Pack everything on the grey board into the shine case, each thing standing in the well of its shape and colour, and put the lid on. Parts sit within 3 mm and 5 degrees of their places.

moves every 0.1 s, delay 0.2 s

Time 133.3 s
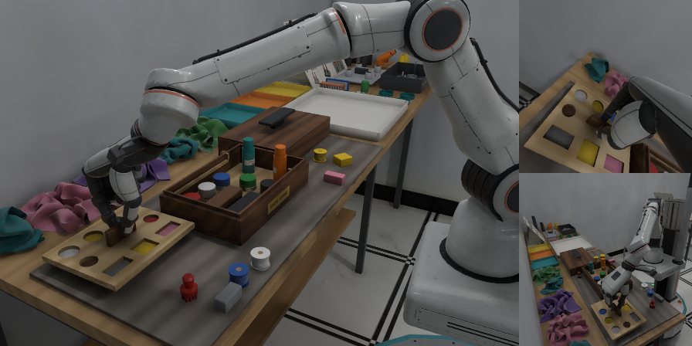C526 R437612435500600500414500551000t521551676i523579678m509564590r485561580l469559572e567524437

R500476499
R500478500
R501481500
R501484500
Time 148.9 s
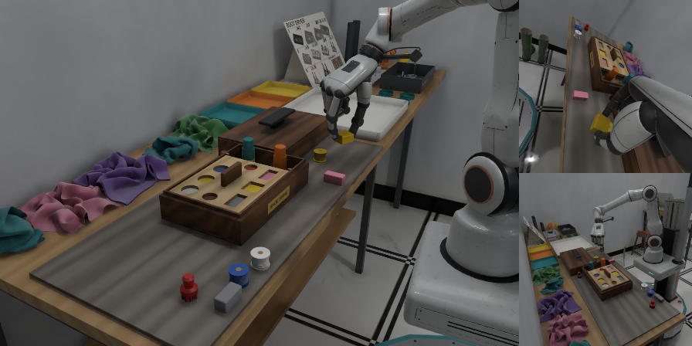C526 R556601534499600501412500452020t522540676i522597678m509564589r486561580l469559572e614509458

R470489468499493499500
R468496465500492500500
R468500465500491500500
R467500464499491501500
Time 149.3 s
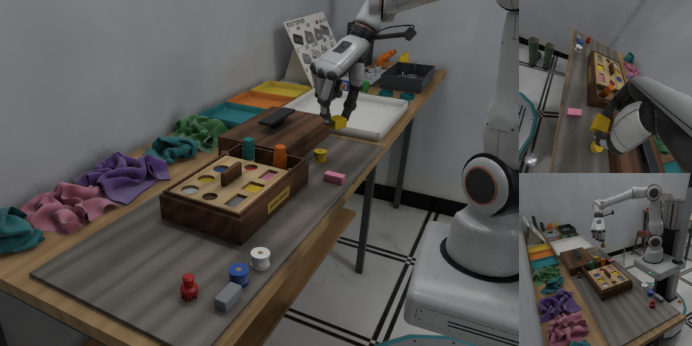C526 R545592523500600501417501445020t521540676i522597678m509564589r486561580l469559572e614508452

R467500465499492501500
R467499464499492501500
R467499464499492501500
R468500465499492502500
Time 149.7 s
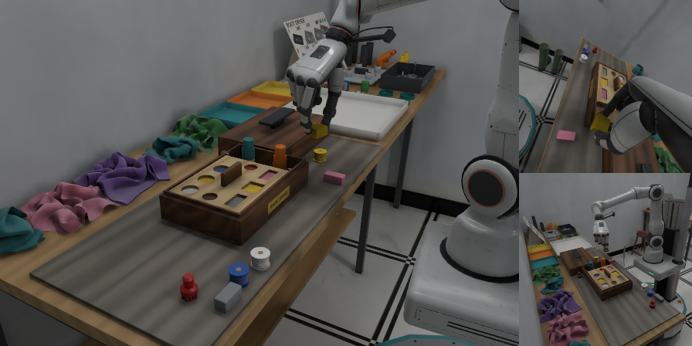C526 R529592505501600501426502433020t521540676i522597678m509564589r486561580l469559572e613508451

R468500466499492502500
R469500466499492501500
R468500465499492501500
R467500465499492502500
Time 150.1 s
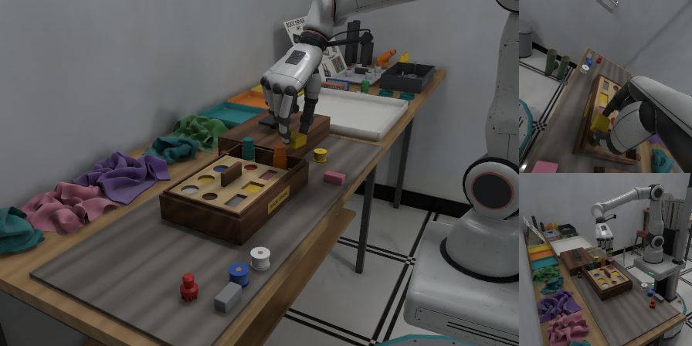C526 R517592492501600501434501425020t521540676i522597678m509564589r486561580l469559572e610509452

R467500465499492502500
R469503467499493502500
R477511475499494501500
R485519483499496501500
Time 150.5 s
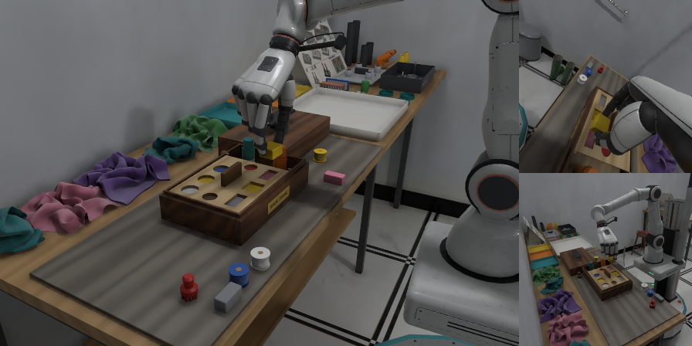C526 R502593476501600501443501418020t521540676i522597678m509564589r486561580l469559572e603510453

R492522492
R498521497
R501516500
R501510501
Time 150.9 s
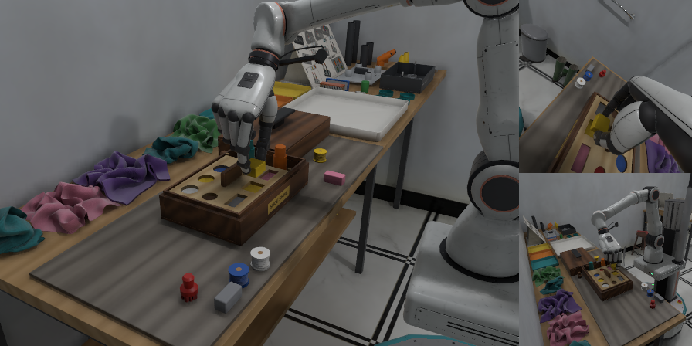C526 R496601470502600500447501415020t521540676i522597678m509564589r486561580l469559572e598511455

R501505501
R501501500500500501500
R501499500
hold
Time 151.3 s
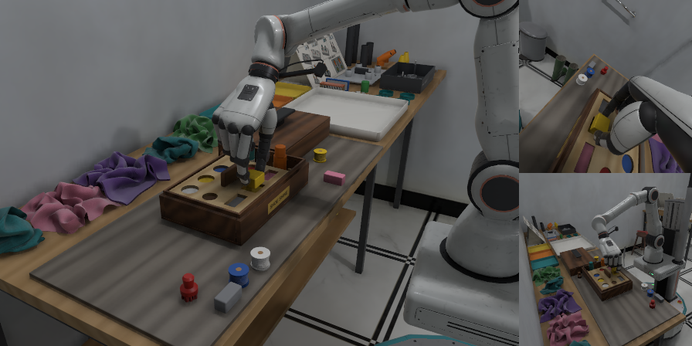C526 R496605470501600500447500415020t522540676i522597678m509564589r486561580l469559572e598511455

hold
hold
hold
R501499501
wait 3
R501500500
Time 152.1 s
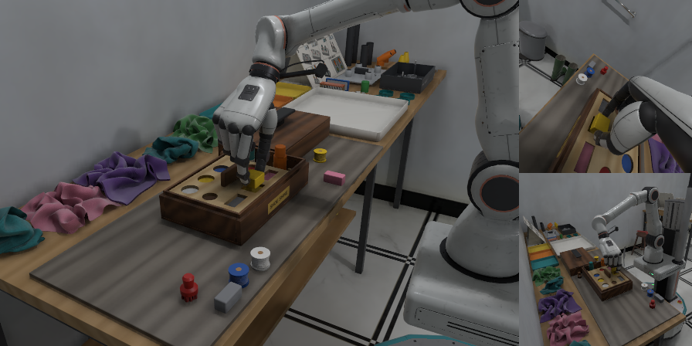C526 R496605470500600500447500415020t522540676i522597678m509564589r486561580l469559572e598511455

R501502500500499500500
R502503500
R501502500
R501501500
hold
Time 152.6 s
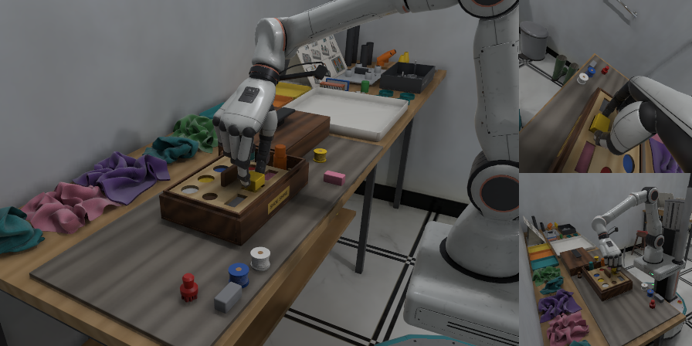C526 R496606470500600500448500415020t522540676i522597678m509564589r486561580l469559572e598511455

R502500500
R502500500
R501501500
R501501500
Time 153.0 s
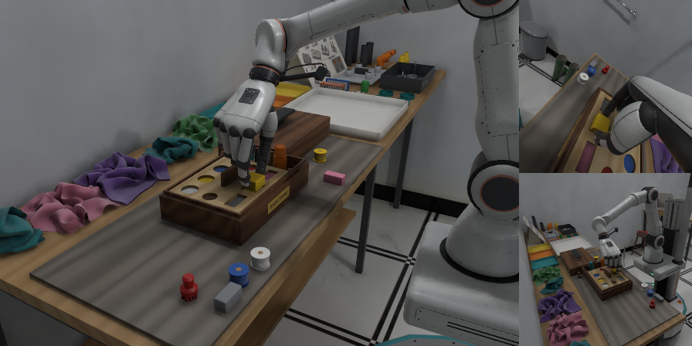C526 R497606470500600500448500415020t522540676i522597678m509564589r486561580l469559572e598511455

R501501500
hold
R501501500
R501502500
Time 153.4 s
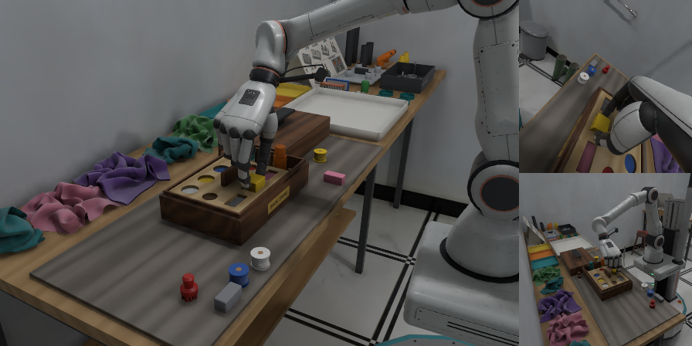C526 R497607470500600500448500415020t522540676i522597678m509564589r486561580l469559572e597511456

R501502500
R501501500
R501501500
hold
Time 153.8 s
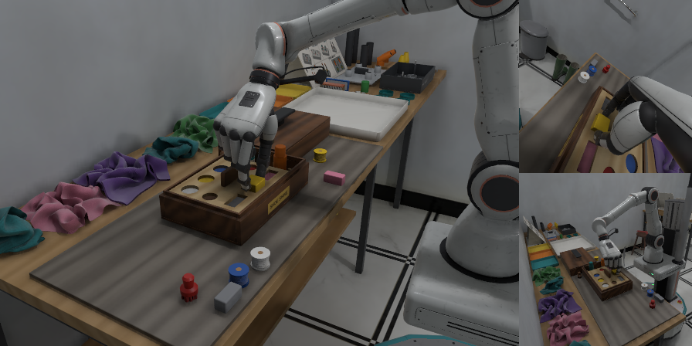C526 R497608470500600500448500415020t522540676i522597678m509564589r486561580l469559572e597511456

R501500500
R501501500
hold
R501499500
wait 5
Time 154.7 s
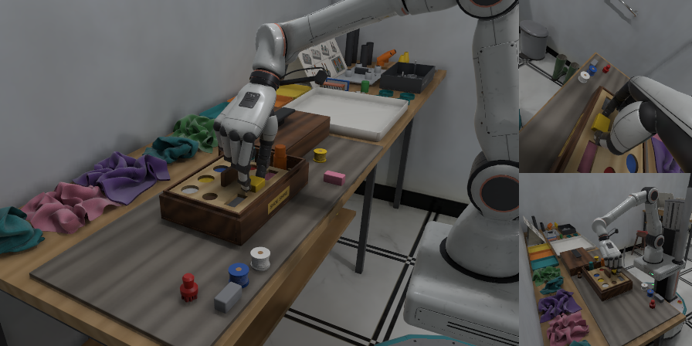C526 R497608470500600500448500415021t521539676i521597678m509564589r486561580l469559572e597511456

Rt501503499i500496499
Rt499500500i500499500
R501498500t500499500i500501500
Rt500499500i500502500
Rt500498500i500503500
Rt500497500i500503500
Ri500501500m500500501r500500501l500500501
Rt500497500m500499507r500498506l500500504
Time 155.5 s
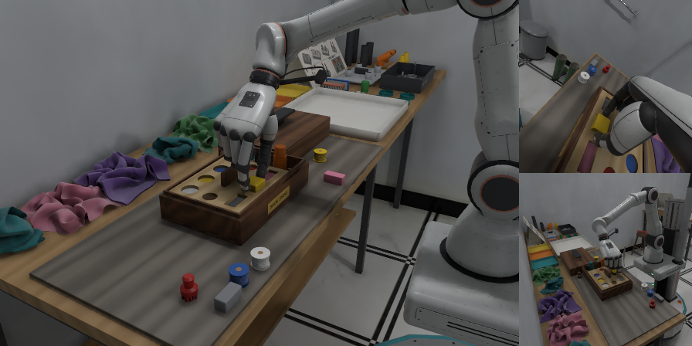C526 R497608470500600500448500415025t521536676i521600678m509564589r486561580l469559572e597511456

Rm500499508r500498505l501497507
Rt500498500m500500508r500498509l502495506
Rm499500508l501498506
Rm500500503r500499507l501499505
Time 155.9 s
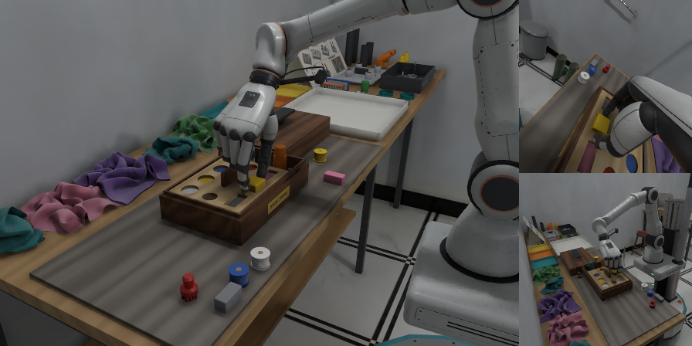C526 R497608470500600500448500415027t521534676i521600678m509563597r486558586l469556579e597511456

Rm500500503r500500503l500500503
R501498500m500500503r500500503l500500502
R501494500r500500501
R501487500
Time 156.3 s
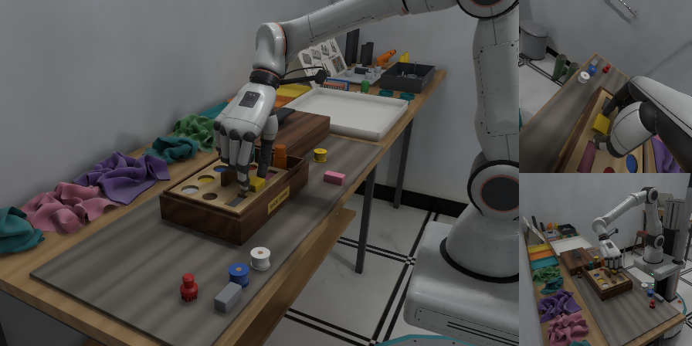C526 R497608470500600500448500415027t521533676i522600678m509563602r486558593l469555584e597511456

R501481499m500499502
R502475502
R504470507
R511474516500501500500
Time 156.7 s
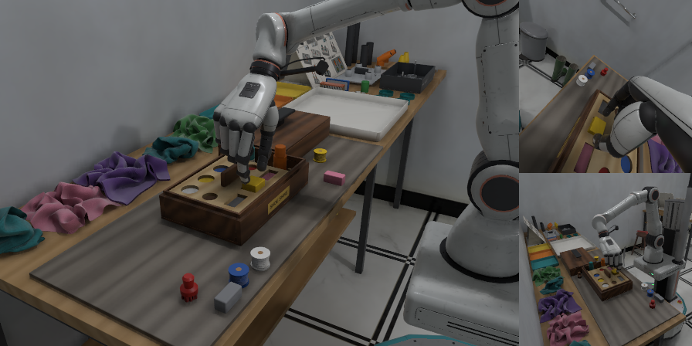C526 R497600470500600500448500415027t521533676i522600678m509562605r486557593l469556584e599510455

R519486528501502501500
R524495537501502501500
R526498539500502501500
R527499540501503501500
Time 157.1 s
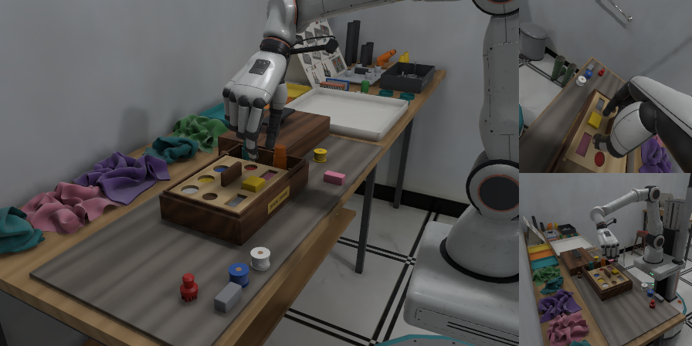C526 R504593481498600501446500416027t521533676i522600678m509562605r486557593l469556584e604510454

R528500540502503500500
R528500539502502500500
R528499540501502500500
R528499540501503500500
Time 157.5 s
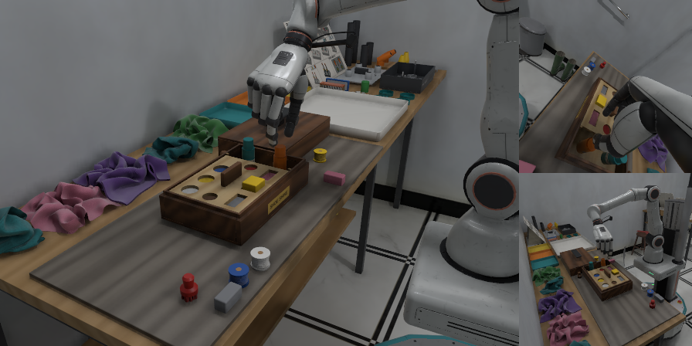C526 R516592500495600502443499418027t521533676i522600678m509562605r486557593l469556584e606509456

R527500540502503500500
R528500541502502500500
R527500541502502500500
R527500541502503500500
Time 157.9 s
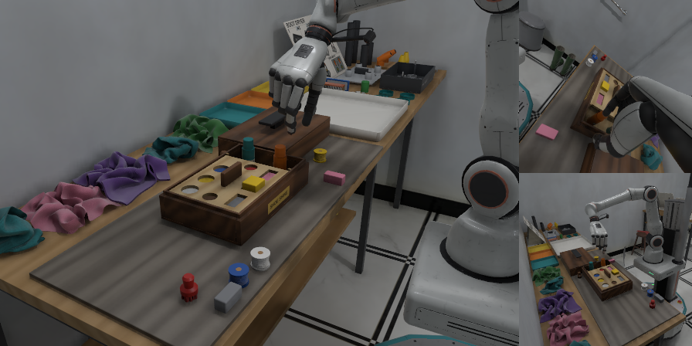C526 R528592518493600504440499420027t521533676i522600678m509562605r486557593l469556584e607510460

R527500540502503500500
R525505537502502500500
R521514532502502500500
R515524523
